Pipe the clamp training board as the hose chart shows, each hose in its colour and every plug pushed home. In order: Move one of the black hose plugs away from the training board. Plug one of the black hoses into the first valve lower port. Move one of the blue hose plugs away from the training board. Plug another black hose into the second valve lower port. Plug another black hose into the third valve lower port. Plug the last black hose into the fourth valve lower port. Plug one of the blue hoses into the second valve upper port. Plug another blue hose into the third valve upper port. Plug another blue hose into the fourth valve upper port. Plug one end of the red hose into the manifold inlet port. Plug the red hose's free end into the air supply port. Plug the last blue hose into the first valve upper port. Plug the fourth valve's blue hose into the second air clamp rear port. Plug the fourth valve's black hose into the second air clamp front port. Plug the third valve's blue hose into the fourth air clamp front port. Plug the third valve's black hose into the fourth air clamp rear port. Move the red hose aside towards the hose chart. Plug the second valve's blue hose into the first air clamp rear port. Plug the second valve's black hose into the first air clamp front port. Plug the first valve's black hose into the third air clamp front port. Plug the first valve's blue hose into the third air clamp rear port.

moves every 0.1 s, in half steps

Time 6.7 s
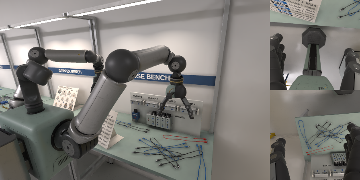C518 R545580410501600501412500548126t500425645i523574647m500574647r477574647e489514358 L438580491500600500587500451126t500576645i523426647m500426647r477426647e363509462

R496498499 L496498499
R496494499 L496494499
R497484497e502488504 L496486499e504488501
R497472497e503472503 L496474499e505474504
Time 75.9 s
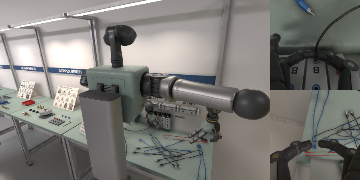C518 R602642432502600509401500515011t500485629i523602630m500513630r477602630e590549358 L533682549514597521419499559000t500509628i523422645m500494630r477412641e454592550

L520496528
hold
hold
hold
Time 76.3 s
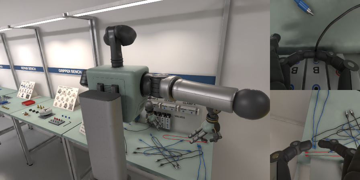C518 R602642432502600509401500515011t500485629i523602630m500513630r477602630e590549358 L533682549514597521419499559000t500509628i523422645m500494630r477412641e454592550

hold
hold
hold
hold
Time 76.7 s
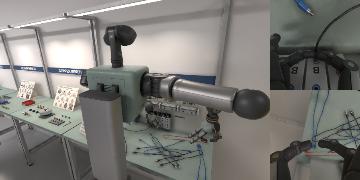C518 R602642432502600509401500515011t500485629i523602630m500513630r477602630e590549358 L533682549514597521419499559000t500509628i523422645m500494630r477412641e454592550

hold
hold
hold
hold
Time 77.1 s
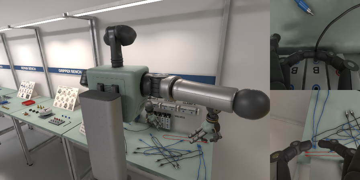C518 R602642432502600509401500515011t500485629i523602630m500513630r477602630e590549358 L533682549514597521419499559000t500509628i523422645m500494630r477412641e454592550

hold
L521494530
hold
hold
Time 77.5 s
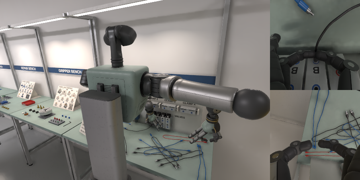C518 R602642432502600509401500515011t500485629i523602630m500513630r477602630e590549358 L533682549514597521419499559000t500509628i523422645m500494630r477412641e454592550

hold
hold
hold
hold
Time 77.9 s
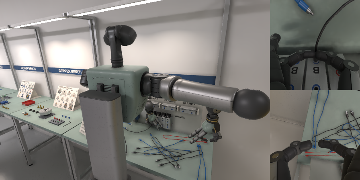C518 R602642432502600509401500515011t500485629i523602630m500513630r477602630e590549358 L533682549514597521419499559000t500509628i523422645m500494630r477412641e454592550

hold
hold
hold
hold
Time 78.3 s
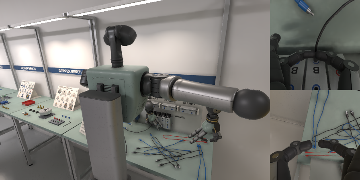C518 R602642432502600509401500515011t500485629i523602630m500513630r477602630e590549358 L533682549514597520419499559000t500509628i523422645m500494630r477412641e454592550

hold
hold
hold
hold
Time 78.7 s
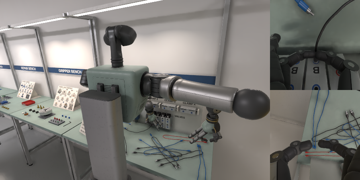C518 R602642432502600509401500515011t500485629i523602630m500513630r477602630e590549358 L533682549514597520419499559000t500509628i523422645m500494630r477412641e454592550

hold
hold
hold
hold
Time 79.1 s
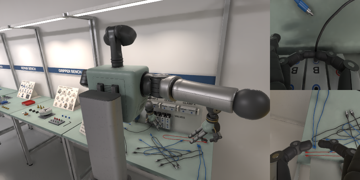C518 R602642432502600509401500515011t500485629i523602630m500513630r477602630e590549358 L533682549514597520419499559000t500509628i523422645m500495630r477412641e454592550

hold
hold
hold
hold
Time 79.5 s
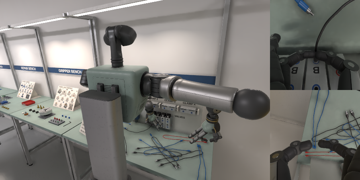C518 R602642432502600509401500515011t500485629i523602630m500513630r477602630e590549358 L533682549514597520419499559000t500509628i523422645m500495630r477412641e454592550

hold
hold
hold
hold
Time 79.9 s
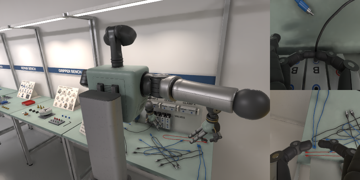C518 R602642432502600509401500515011t500485629i523602630m500513630r477602630e590549358 L533682549514597520419499559000t500509628i523422645m500495630r477412641e454592550

hold
hold
hold
R500502509 L519496526
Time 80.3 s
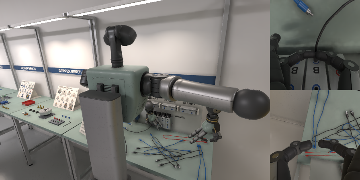C518 R602642432502600509401500515011t500485629i523602630m500513630r477602630e590549358 L533682549514597521419499559000t500509628i523422645m500495630r477412641e454592550

R495506516e511490512 L506494511
R488510525498498501500e521484523 L495492496
R476516536499494503500 L493496492t500492494i500493497m500513490r500496497
R464518542501492502500 L493496492t500500498i500484490m500501497r500494496
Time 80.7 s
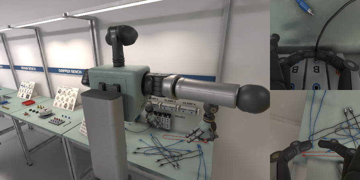C518 R600645439500600509401499512011t500485629i523602630m500513630r477602630e595547363 L533681549515597521419500558000t500509629i523419644m500494631r477410640e452592551

R452522554501492502500 L492484489t500505500i500482489m500493500r500488491
R443528563502490504500 L486472487t500506500m500492500r500489491
R442532570502490504500 L474466494i500489492r500491493e485482515
R442532573503488501500 L457466505498502501500i500492494e476466527
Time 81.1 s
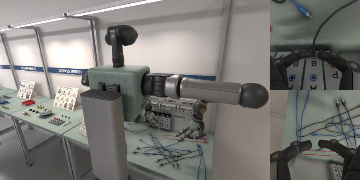C518 R588652453497600509400497505011t500485629i523602630m500513630r477602630e607551379 L529675547515597521419500559010t500514629i523401633m500487631r477398630e450590552

R441532575503488501500 L435468519t500501500m500499500e453456535
R440532574503488501500 L415468532497504504500e438448536
R437530573504488500500 L406470537497504504500e424448532
R438530570504488500500 L405474538497504504500e417460523
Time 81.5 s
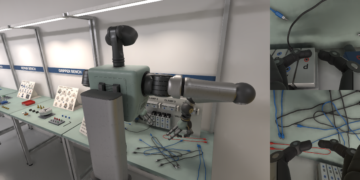C518 R577658468496599511400497497011t500485629i523602630m500514630r477602630e616558403 L513670553514597520421499561011t500515629i523399630m500486631r477399630e436579560

R441530566504488500500 L406478537497504504500e416468514
R440530569504488500500 L407478539498504505500e411474507
R441530571504488500500 L407478539498504505500e411476500
R441528571504488500500 L408478541497504504500e413472495
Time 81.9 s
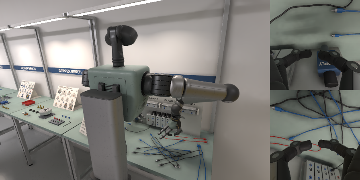C518 R563666486495599513401497486011t500485629i523602630m500514630r477602630e616566427 L490664563511598518423497564011t500515629i523399630m500486631r477399630e416573562

R441528571506488499500 L409476542497506504500e413470490
R438526570507488501500 L410476540497506504500e417470486
R438526570505488502500 L411474542497506504500
R440526569505486502500 L410474544497506504500
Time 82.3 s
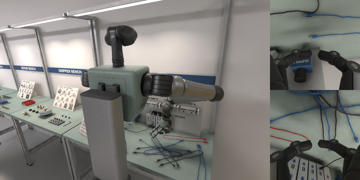C518 R549673502494598516403498477011t500485629i523602630m500514630r477602630e611573448 L471659573510598515426497567011t500515629i523399630m500486631r477399630e397566558

R440524569506486503500e463524575 L412474543496506505500
R441524571506488503500 L415472544496506505500
R442524573506488503500 L416468546496506505500
R441524568506486506500 L415470544496506505500
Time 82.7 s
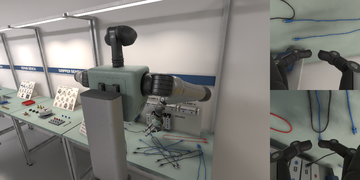C518 R536679518489597519406496467011t500485629i523602630m500514630r477602630e602579464 L452653583508599512430497571011t500515629i523399630m500486631r477399630e382560552

R448526560506488506500 L414470542495506503500
R459526545505492504500 L412472539495506503500
R476526527503494501500 L411474533495506503500
R491526509 L412476530496504502500
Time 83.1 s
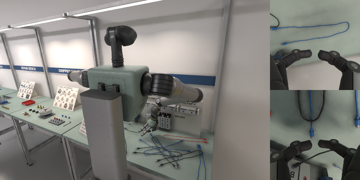C518 R528685528486597520408495461011t500485629i523602630m500514630r477602630e594584472 L432648592506600507433499575011t500515629i523399630m500486631r477399630e372556545

R499516498 L419480523498502501500
R503504496 L432484514497502499500
L447488508
R501500497501500502500 L463492507498500501500
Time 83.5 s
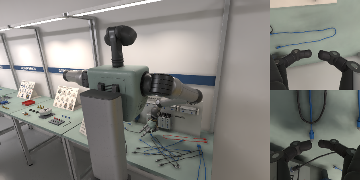C518 R528686528486597521408495461011t500485629i523602630m500514630r477602630e593586472 L418645596507600506434500575011t500515629i523399630m500486631r477399630e365554540

L481496503
hold
L501498497
hold
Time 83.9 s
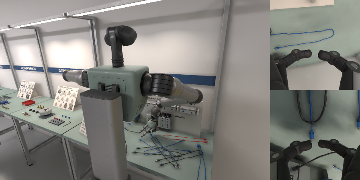C518 R528686528485597521408494461011t500485629i523602630m500514630r477602630e593586472 L416645596507600505434500575011t500515629i523399630m500486631r477399630e365554539

hold
R501498497
R503498496 L502498495
R505498497 L503498494
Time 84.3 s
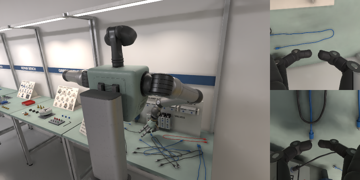C518 R528686528485597521408494461011t500485629i523602630m500514630r477602630e593586471 L416645596507600505434500575011t500515629i523399630m500486631r477399630e365554539

L504496495
hold
hold
hold
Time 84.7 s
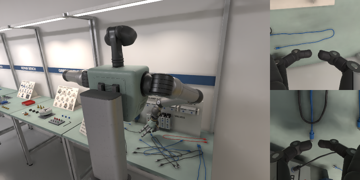C518 R529686528485597521408494461011t500485629i523602630m500514630r477602630e594586471 L417645596507600505434500575011t500515629i523399630m500486631r477399630e365554539

hold
hold
hold
hold
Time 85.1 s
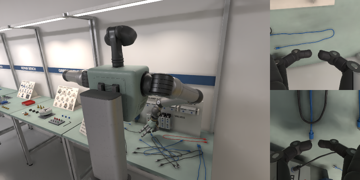C518 R529686528485597521408494461011t500485629i523602630m500514630r477602630e594586471 L417645596507600505434500575011t500515629i523399630m500486631r477399630e365554539

R502510499
R504524503502500499500
R502532504e490512503
R502536504e487512505
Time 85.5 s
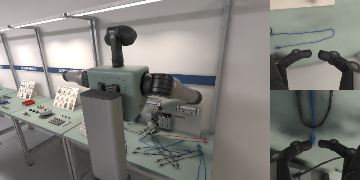C518 R529692529486597522408495461011t500485629i523602630m500514630r477602630e592588472 L417645596507600505434500575011t500515629i523399630m500486631r477399630e365554539

R501530502e490512503
R501522497
R500516496
R501512497i500498501
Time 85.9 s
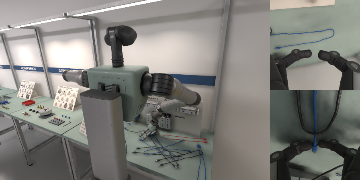C518 R529696529485597521408495461010t500485628i523604627m500514630r477602630e591590472 L417645596507600505434500575011t500515629i523399630m500486631r477399630e365554539

Ri500498502
R500508496t500502501i500498502m500497500
Rt500503501m500495500
Rt500503502
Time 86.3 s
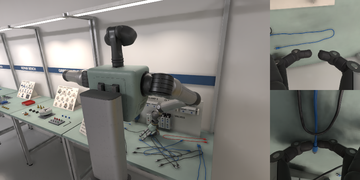C518 R529697529485597521408494461006t500488627i523605627m500511630r477602630e591590472 L417645596507600505434500575011t500515629i523399630m500486631r477399630e365554539

Rt500498501m500499500 L501498497
Rt500503499i500496504m500493496r500499501
Rt500507496i500493506m500486491r500496503
Rt500511495i500492507m500482488r500493506
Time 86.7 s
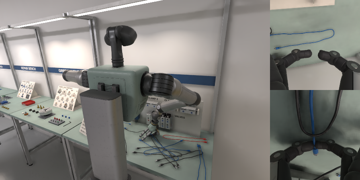C518 R529697529485597521408494461000t500489626i523605626m500507628r477601631e590590472 L417645596507600505434500575011t500515629i523399630m500486631r477399630e365554539

Ri500492507m500485491r500493505
Rt500508497i500494506r500494505
Rt500508497m500487493r500493505
R501504497r500493504
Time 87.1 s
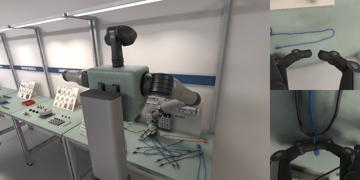C518 R529697529484597521408493461000t500492626i523605626m500504627r477592638e591590472 L417645596507600505434500575011t500515629i523399630m500486631r477399630e365554539

Rt500509496i500493507m500486492r500495503
Ri500492507r500495503
Ri500492507m500485491r500493504
Ri500490508r500494503
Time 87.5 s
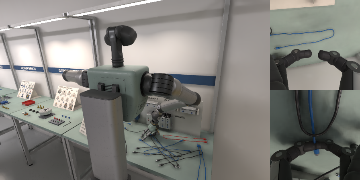C518 R529697529484597521408493461000t500492626i523603628m500504628r477586642e590590472 L417645596507600505434500575011t500515629i523399630m500486631r477399630e365554539

Ri500490509
Rt500510495i500490509m500484490r500496502
Ri500489509r500496502
Ri500490508r500496502
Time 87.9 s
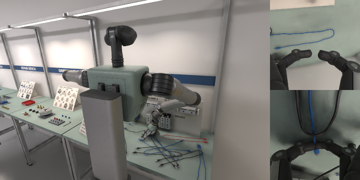C518 R529697529483596520408492461000t500493627i523602629m500504629r477581644e591590472 L417645596507600505434500575011t500515629i523399630m500486631r477399630e365554539

Rt500510494i500491507
Ri500492507
Ri500494505
hold
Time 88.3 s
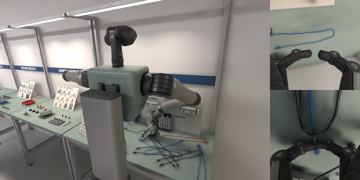C518 R529697529483596521408492461000t500493627i523602629m500504629r477581644e591590472 L417645596507600505434500575011t500515629i523399630m500486631r477399630e365554539

Ri500491508
Ri500490509
Ri500490507
R503506496503500496500i500491507
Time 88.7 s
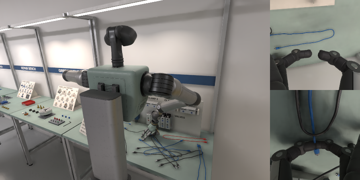C518 R529697529484596521408493461000t500493627i523598633m500504629r477581644e591590472 L417645596507600505434500575011t500515629i523399630m500486631r477399630e365554539

Ri500491507
Rr500497501
hold
hold
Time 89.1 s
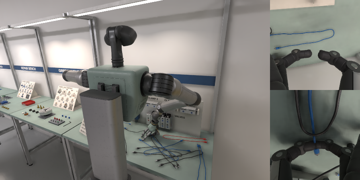C518 R529697529483596521408492460000t500493627i523597634m500504629r477580644e591590471 L417645596507600505434500575011t500515629i523399630m500486631r477399630e365554539

hold
hold
hold
hold
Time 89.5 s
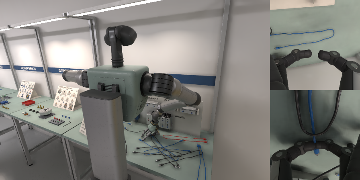C518 R529697529483596521408492460000t500493627i523597634m500504629r477580644e591590471 L417645596507600505434500575011t500515629i523399630m500486631r477399630e365554539

hold
hold
hold
hold
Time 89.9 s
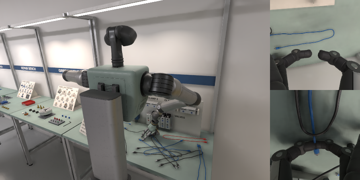C518 R529697529483596521408492460000t500493627i523597634m500504629r477580644e591590471 L417645596507600505434500575011t500515629i523399630m500486631r477399630e365554539

hold
hold
hold
hold
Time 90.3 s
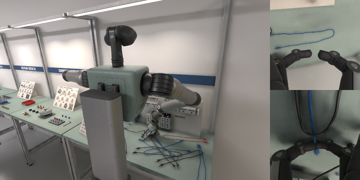C518 R529697529483596521408492460000t500493627i523597634m500504629r477580644e591590471 L417645596507600505434500575011t500515629i523399630m500486631r477399630e365554539

hold
hold
hold
hold
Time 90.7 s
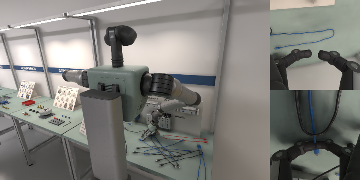C518 R529697529483596521408492460000t500493627i523597634m500504629r477580644e591590471 L417645596507600505434500575011t500515629i523399630m500486631r477399630e365554539

hold
hold
hold
hold
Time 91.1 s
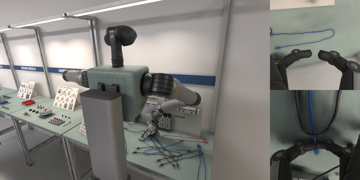C518 R529697529483596521408492460000t500493627i523597634m500504629r477580644e591590471 L417645596507600505434500575011t500515629i523399630m500486631r477399630e365554539

hold
hold
hold
hold
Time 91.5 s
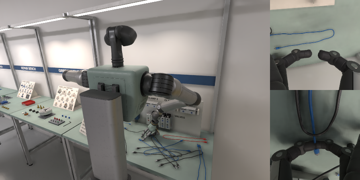C518 R529697529483596521408492460000t500493627i523597634m500504629r477580644e591590471 L417645596507600505434500575011t500515629i523399630m500486631r477399630e365554539

hold
hold
hold
hold
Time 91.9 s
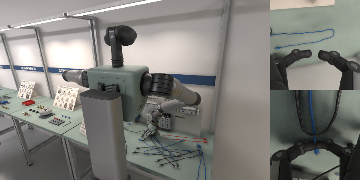C518 R529697529483596521408492460000t500493627i523597634m500504629r477580644e591590471 L417645596507600505434500575011t500515629i523399630m500486631r477399630e365554539

hold
hold
hold
hold
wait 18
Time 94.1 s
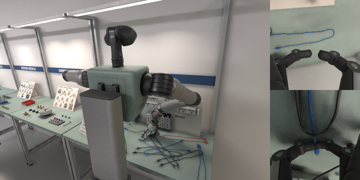C518 R529697529483596521408492460000t500493627i523597634m500504629r477580644e591590471 L417645596507600505434500575011t500515629i523399630m500486631r477399630e365554539

hold
hold
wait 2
R506496499
R505482497
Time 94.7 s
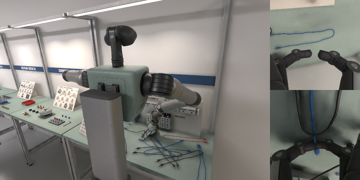C518 R529696529484596521408493461000t500493627i523594636m500504629r477578645e591590471 L417645596507600505434500575011t500515629i523399630m500486631r477399630e365554539

R501464497503498494500
R488452495503494496500t500509495m500485491
R466462491502484499500t500505498i500498501m500490495r500499501
R444478489502474499500t500504498m500493496
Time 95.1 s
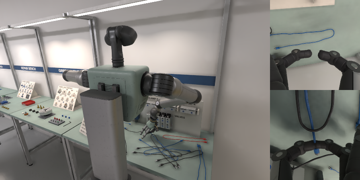C518 R524688528483596521412495453000t500492628i523588641m500504629r477578645e592587473 L417645596507600505434500575011t500515629i523399630m500486631r477399630e365554539

R431492490502468499500
R432504492500470500500i500498501m500492496e460502540
R449522494498476501500i500497502
R470536498500484500500i500496502r500500499
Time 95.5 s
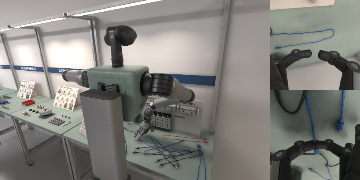C518 R511691527480597517423495436000t500492628i523586642m500504630r477577646e584588480 L416645596507600505434500575011t500515629i523399630m500486631r477399630e365554539

R486538496500492500500
R497530495i500499500r500501499
R500518496t500502498i500504498m500496497r500508497
R499514494t500497500i500510493m500504500r500517491
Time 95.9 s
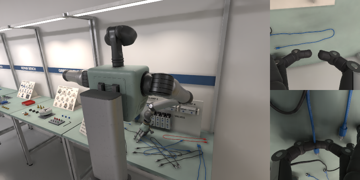C518 R510695527478596515425493434000t500492628i523590639m500504630r477581643e581590481 L417645596507600505434500575011t500515629i523399630m500486631r477399630e365554539

Rt500493501m500509501r500519489
Rt500493501i500507494m500509501r500515490
Rt500494501i500506495m500507501r500511491
Ri500507494m500503500
